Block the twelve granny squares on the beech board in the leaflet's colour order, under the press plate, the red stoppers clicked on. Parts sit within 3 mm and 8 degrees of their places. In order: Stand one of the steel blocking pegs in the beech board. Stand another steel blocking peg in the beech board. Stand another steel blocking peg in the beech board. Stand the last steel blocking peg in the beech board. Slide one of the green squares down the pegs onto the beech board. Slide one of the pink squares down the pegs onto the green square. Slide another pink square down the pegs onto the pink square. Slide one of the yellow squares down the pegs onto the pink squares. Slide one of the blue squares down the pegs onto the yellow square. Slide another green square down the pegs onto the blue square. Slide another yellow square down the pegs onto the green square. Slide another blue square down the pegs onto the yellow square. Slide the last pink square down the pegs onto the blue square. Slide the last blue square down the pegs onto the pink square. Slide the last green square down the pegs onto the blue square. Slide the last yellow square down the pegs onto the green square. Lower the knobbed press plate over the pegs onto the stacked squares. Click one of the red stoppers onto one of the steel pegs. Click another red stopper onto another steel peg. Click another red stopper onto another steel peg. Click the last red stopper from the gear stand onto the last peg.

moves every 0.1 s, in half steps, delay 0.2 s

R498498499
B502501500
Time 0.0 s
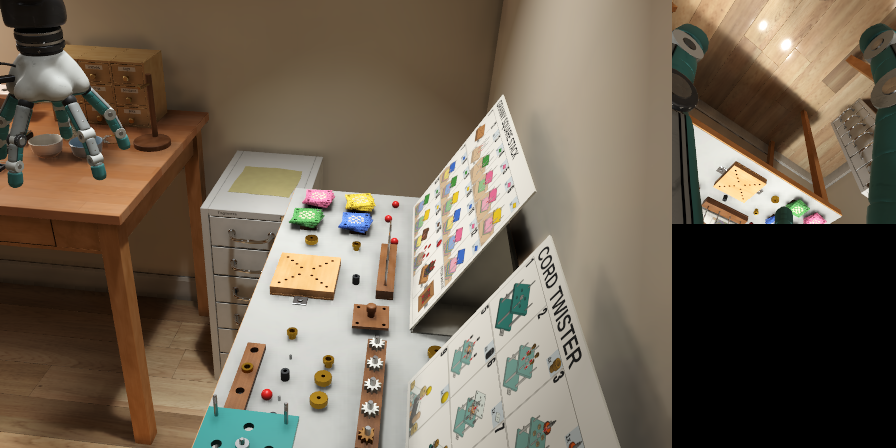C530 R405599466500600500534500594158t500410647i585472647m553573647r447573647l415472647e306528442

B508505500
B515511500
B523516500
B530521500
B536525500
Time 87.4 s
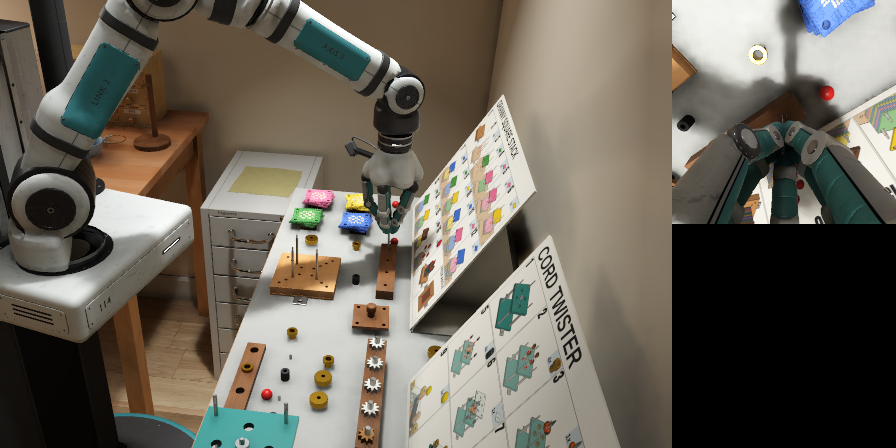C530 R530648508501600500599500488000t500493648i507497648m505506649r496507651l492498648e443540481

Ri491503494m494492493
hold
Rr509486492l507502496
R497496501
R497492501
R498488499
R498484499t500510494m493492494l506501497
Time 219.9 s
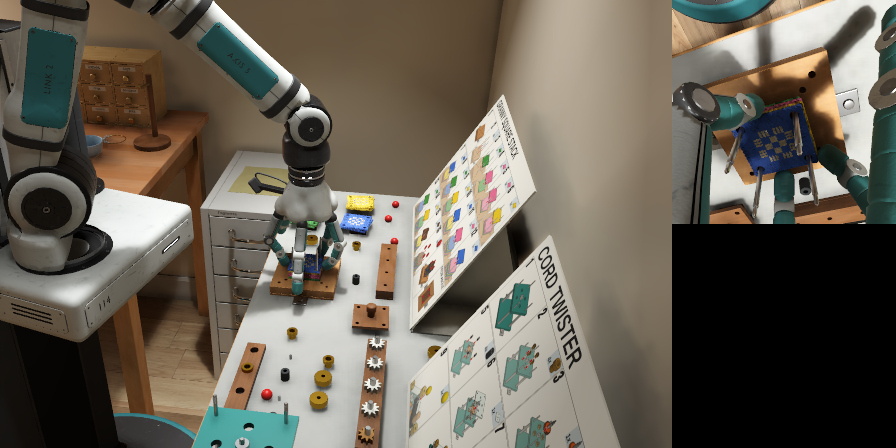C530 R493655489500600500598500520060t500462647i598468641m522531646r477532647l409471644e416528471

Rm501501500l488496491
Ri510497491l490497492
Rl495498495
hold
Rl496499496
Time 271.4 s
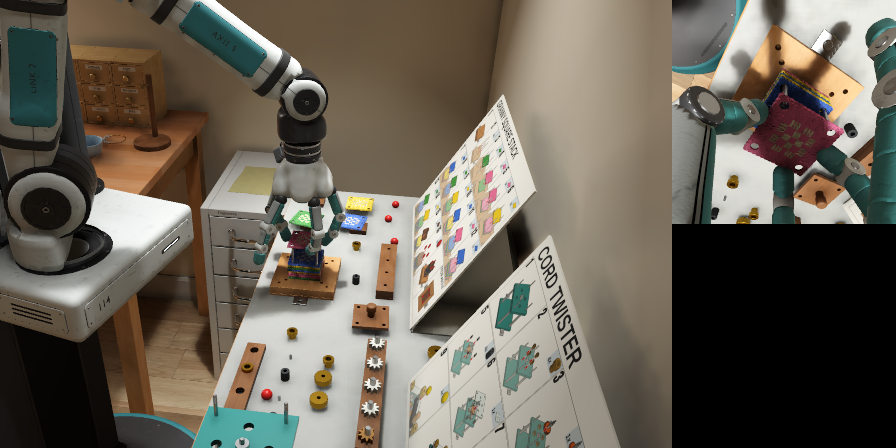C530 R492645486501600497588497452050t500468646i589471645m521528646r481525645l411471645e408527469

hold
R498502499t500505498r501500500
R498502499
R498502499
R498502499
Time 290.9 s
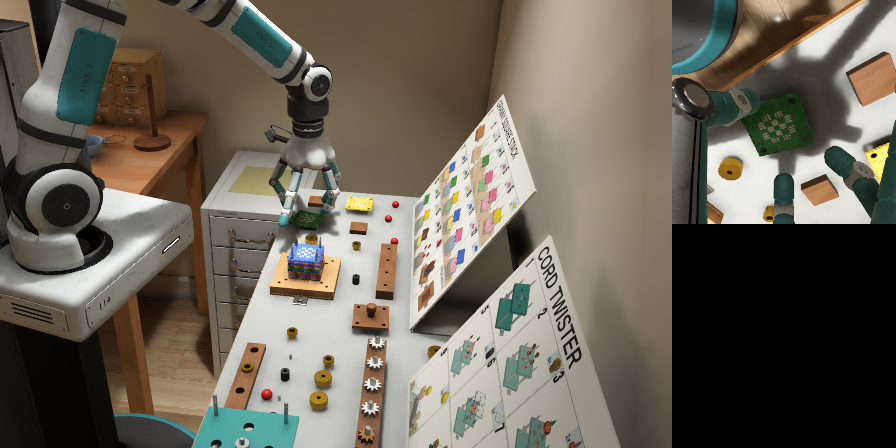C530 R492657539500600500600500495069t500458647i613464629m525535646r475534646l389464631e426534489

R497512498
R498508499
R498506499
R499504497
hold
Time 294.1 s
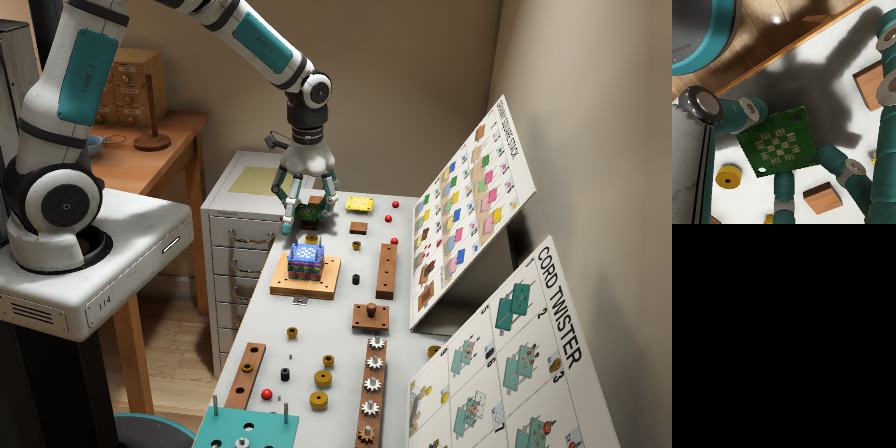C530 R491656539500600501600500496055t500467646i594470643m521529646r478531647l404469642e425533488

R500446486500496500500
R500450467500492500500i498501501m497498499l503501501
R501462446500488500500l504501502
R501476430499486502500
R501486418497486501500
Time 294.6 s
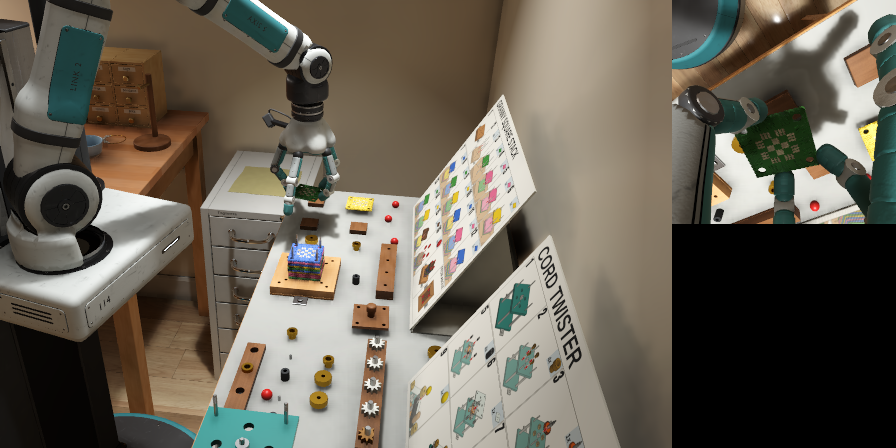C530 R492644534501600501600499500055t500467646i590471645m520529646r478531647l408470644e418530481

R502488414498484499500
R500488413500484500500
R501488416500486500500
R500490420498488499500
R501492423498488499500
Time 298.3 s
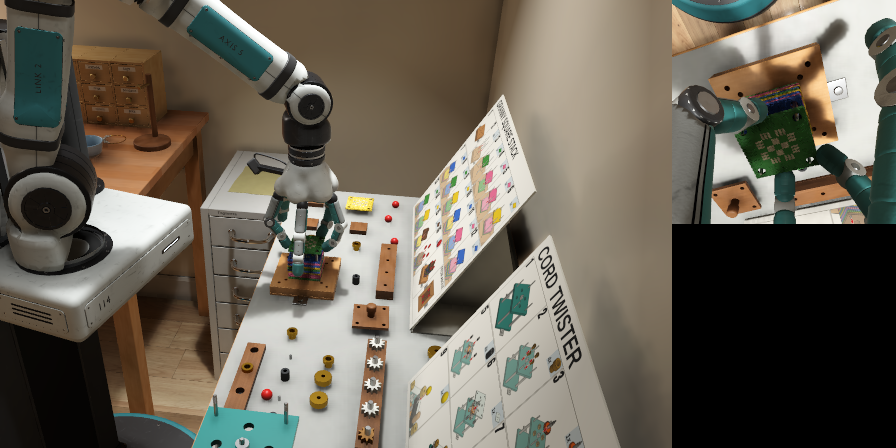C530 R493647489500600500598500521055t500466646i589471645m520529646r479531646l411471645e410527470

R498504499
R498504499
R498504499
R498506499
R498506499r505492497
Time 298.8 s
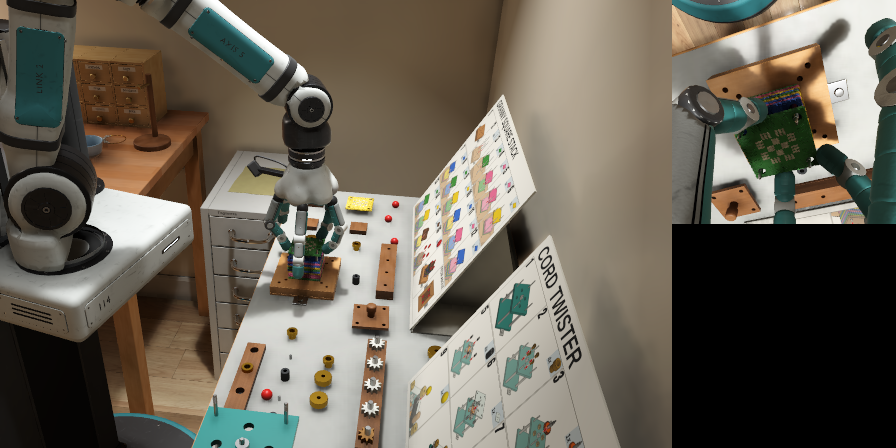C530 R493648489500600500598500521055t500466646i589471645m520529646r479531646l411471645e411527470

R499506497
R499504497
hold
R498500499
hold
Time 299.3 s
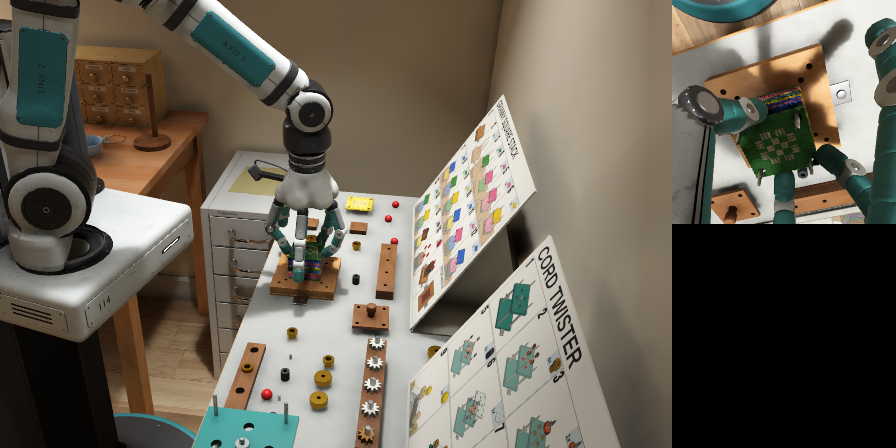C530 R493650489500600500598500521055t500466646i589471645m520529646r478530646l411471645e412527470

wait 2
Rt500503499m499499500r502496499
Rt500499500m500499500r500499500
Rm500501500r500501500
Rm500501500r500501500
Rt500499500m501502500r500501500
Rr499501500
Rt500495500i502499499m503504500r497504500l498499499
Rt500494500i512496494m503504500l488496493
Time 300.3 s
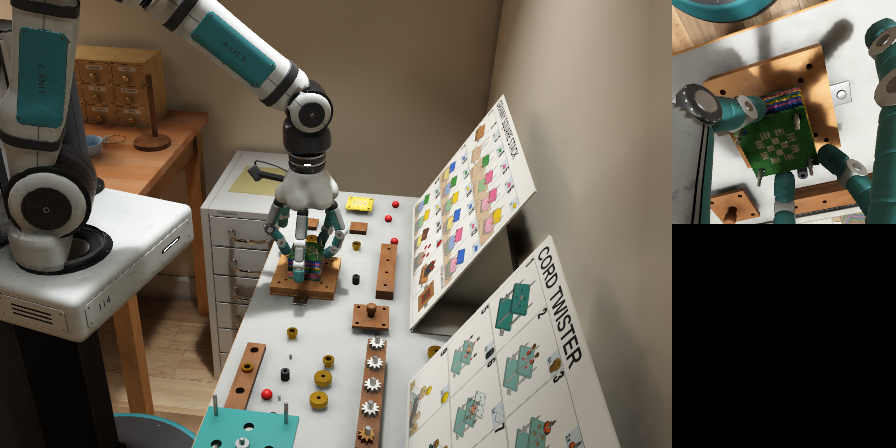C530 R493650489500600500598500521059t500464647i589471645m522530646r477532647l411471645e412527470

Ri516495491l482494489
Rt500497500i518494488r499500500l482494488
Rr500499500l488496491
Ri509497492l492498493
Rl495498496
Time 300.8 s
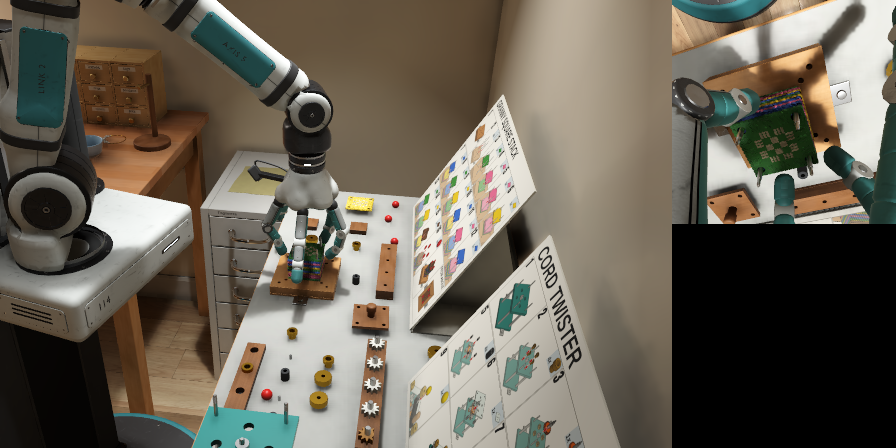C530 R493650489500600500598500521069t500458647i605466636m524534646r475535647l394465635e412527470

Ri504499497
hold
hold
R498482499
R498466499
R497454501
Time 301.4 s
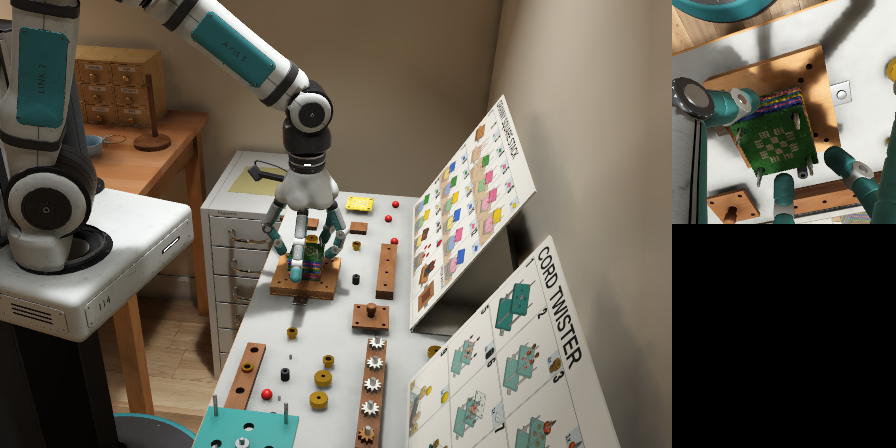C530 R493650489500600500598500521069t500458647i613463629m524534646r475535647l388463630e412527470

R500450504
R506456520l499500499
R514470542
R524488560500504500500
R529502570500510500500
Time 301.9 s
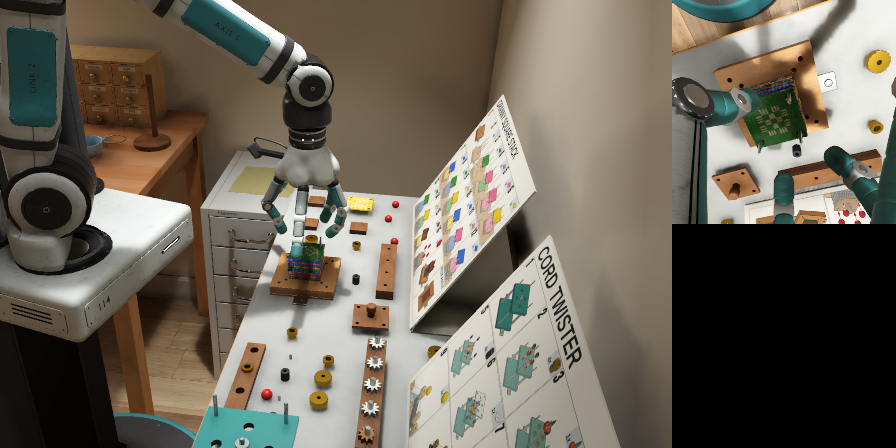C530 R494638492501600500598499521069t500458647i613464629m524534646r475534647l388463629e408527470

R530510577500520500500
R527510581503528499500
R528510583503530499500
R531510583501532498500
R532512586501534498500
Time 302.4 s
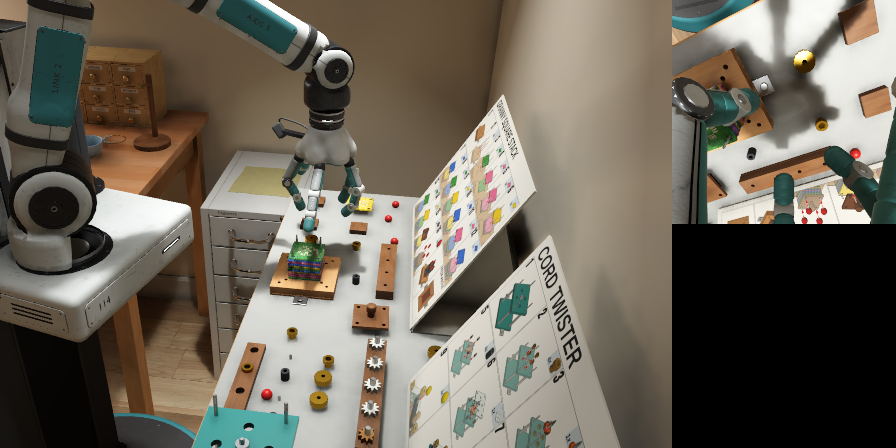C530 R502639513500600500600500504069t500458647i613464629m524534646r475534647l387463629e421530477

R532510586503534499500
R530510585502532501500
R530510585501530498500
R526510582501530498500
R526510575503528499500
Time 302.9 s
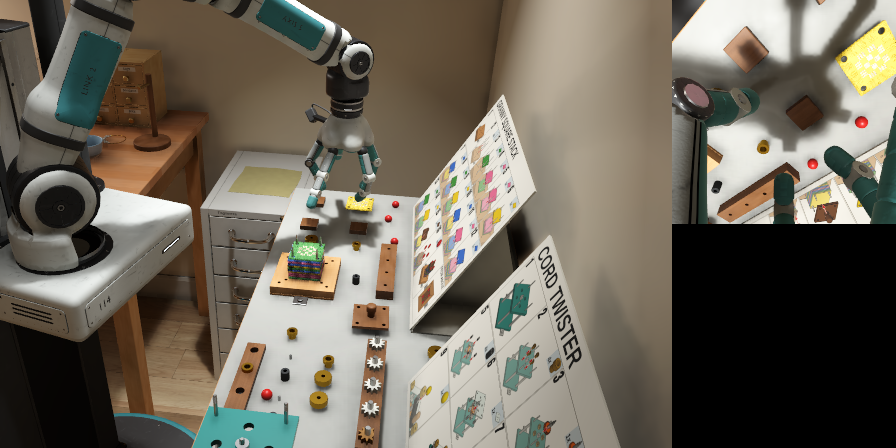C530 R511643536500600499596500474069t500458647i613464629m524534646r475534647l387463629e434537490

R525520563503522499500
R517534548501514498500
R509544527501506498500
R501548510
R497544501
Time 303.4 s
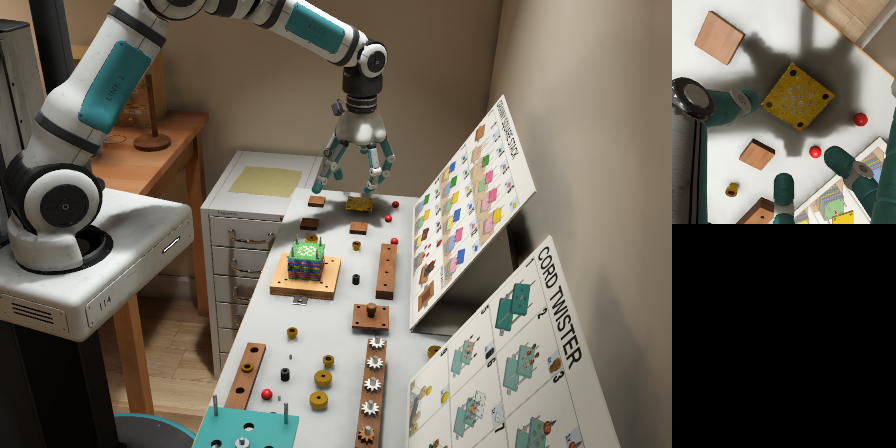C530 R518649554500600500589500455069t500458647i613464629m524534646r475534647l387463629e443545499

R497538498
R498528496
R499518497
R499510497
R498506499
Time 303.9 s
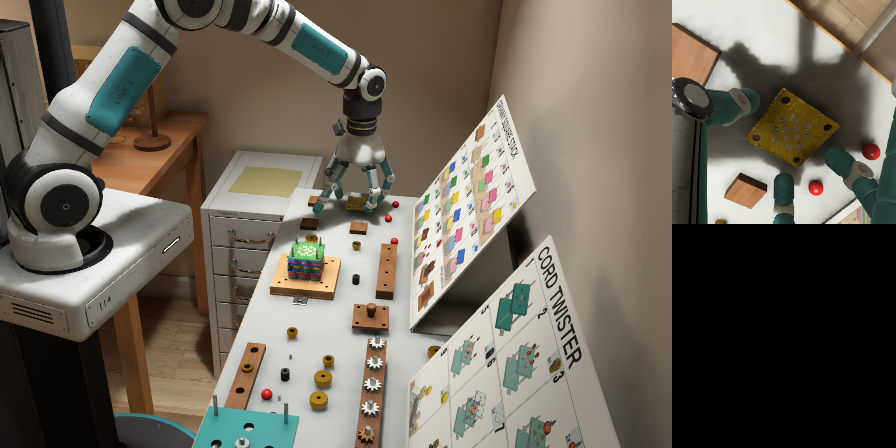C530 R518660554500600500589500455069t500458647i613464629m524534646r475534647l387463629e445548501

R498502499
R498500499
R498500499
hold
hold
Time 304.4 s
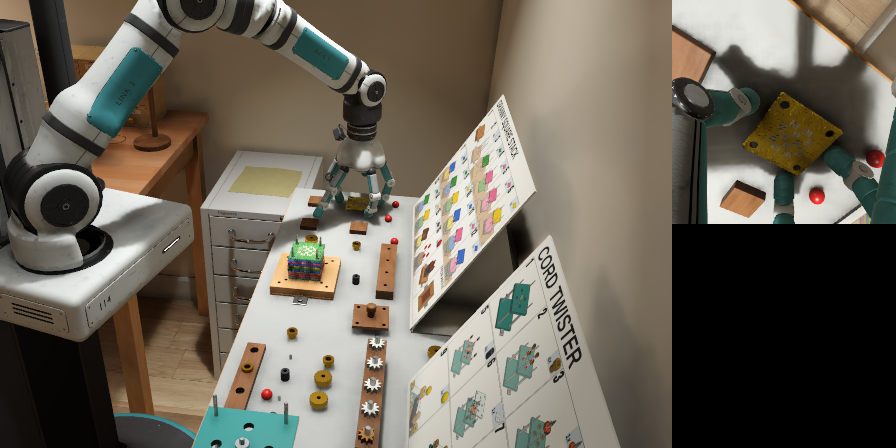C530 R518662554500600500589500455069t500458647i613464629m524534646r475534647l387463629e446549502

hold
R498496499
Rt500502500m500499500r501498500
Rt500505500m498496500r503496500
Rt500505500r503496500
Rt500505500m497496500r503496500
Rt500505500m497496500r503496500
Rt500505500r503496500
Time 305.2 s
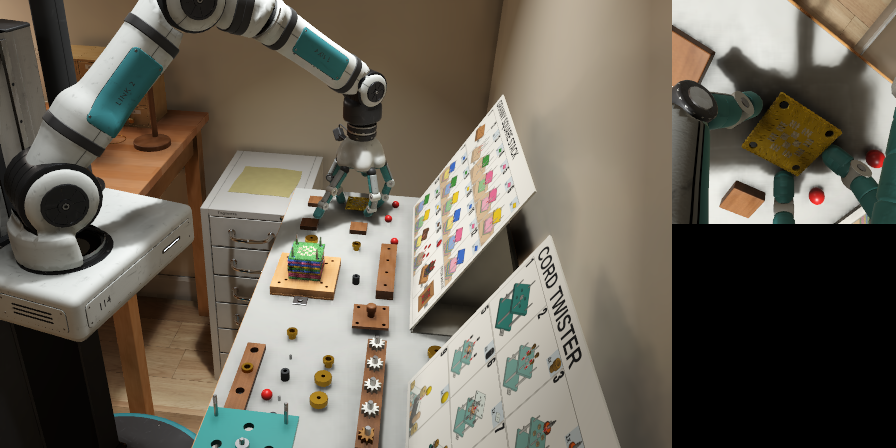C530 R518662554500600500589500455061t500462647i613464629m523531646r477531647l387463629e446549502

Rt500501500m500501500r503496500
Rt500504498m498498499r502498499l501500501
Rt500507497i497501503m496495498r503496498l506502505
Rt500508497i494502505m496494498
Ri494502506r503495498l506502505
Ri494502505m496494498l506502505
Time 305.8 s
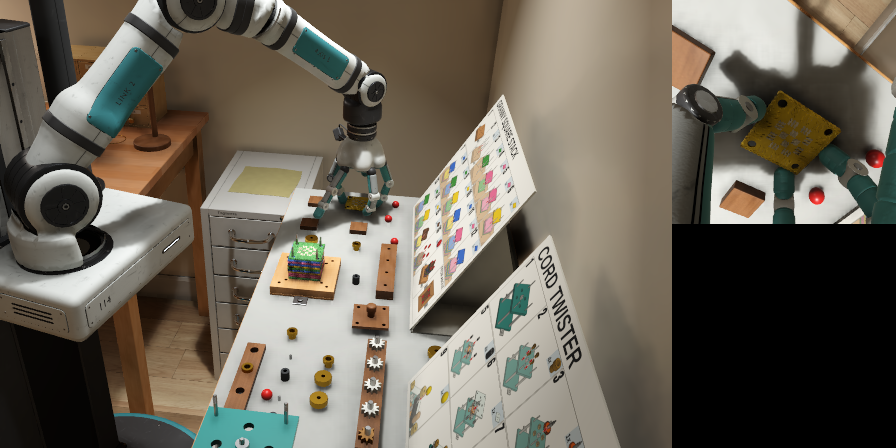C530 R518662554500600500589500455056t500465646i612464630m522530647r479529647l388463630e446549502

Ri494502505r503496498l506502505
R497496498i494502505l506502505
R497494498i494502504l506502504
R498492499l506502504
R498488499l506502504
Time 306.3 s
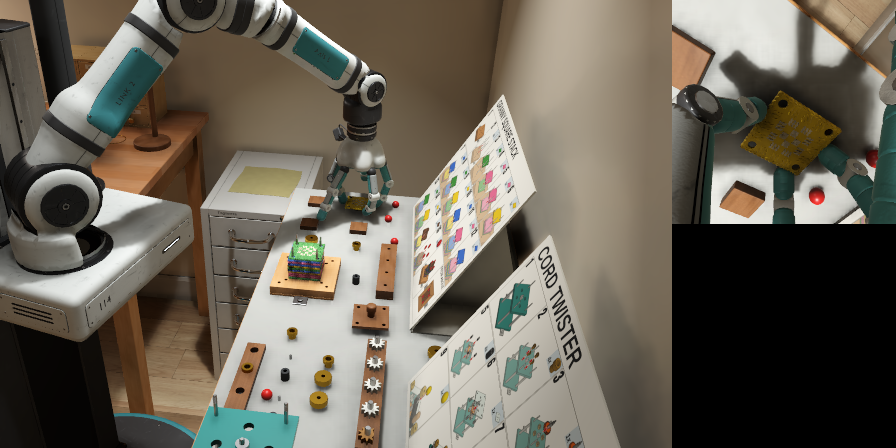C530 R518662554500600500589500455054t500466646i603467638m522530646r480528646l398467638e445548501

R497484498i496501502m496493498l507502504
R497482498i494502503
R498478499
R500472500i495502503l503501501
R497466501i495502503l503501501
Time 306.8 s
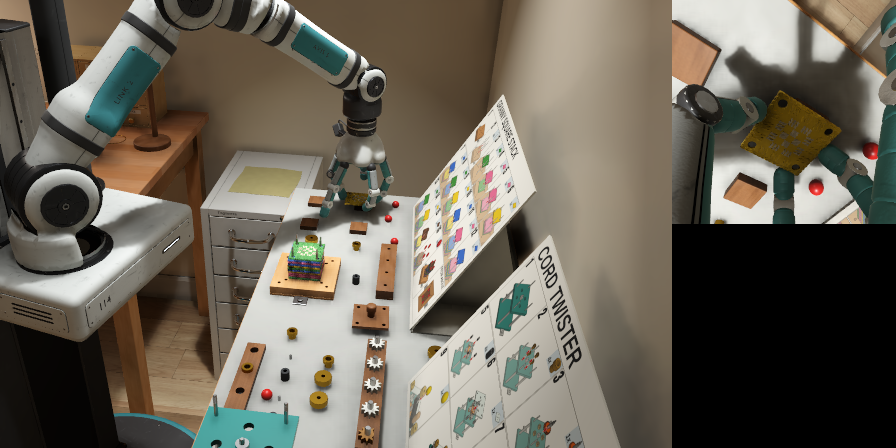C530 R518658554500600500589500455054t500466646i595469642m522530646r480528646l407469643e444547501

R496458500
R494452494
R491448480
R486452465
R480466450
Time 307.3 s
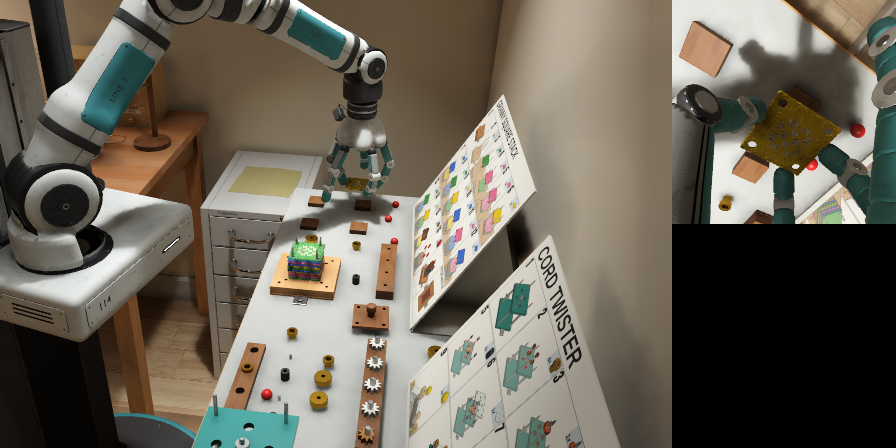C530 R517648554501600500589500455054t500466646i590471645m522530647r480528646l410471645e440543497

R475480435r504497499l501501500
R471488425
R471490421
R470490420
R468490419499498502500
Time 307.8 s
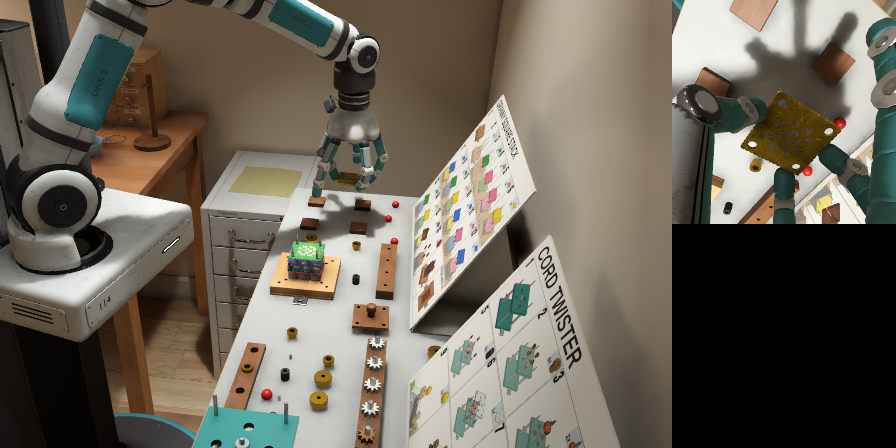C530 R512642540501600501589500455054t500466646i589471645m522530647r480528646l411471645e433537489

R468492419
R468492419
R469492422
R470492423
R471492425498498499500
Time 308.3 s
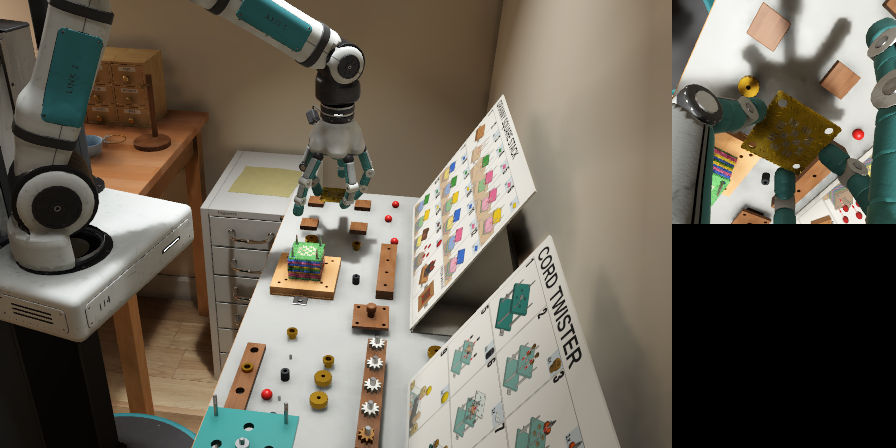C530 R504640518500600501590500456054t500466646i589471645m522530647r480528646l411472645e422530478

R473492429
R475496435
R475502437r502497499
R478506444
R480508452
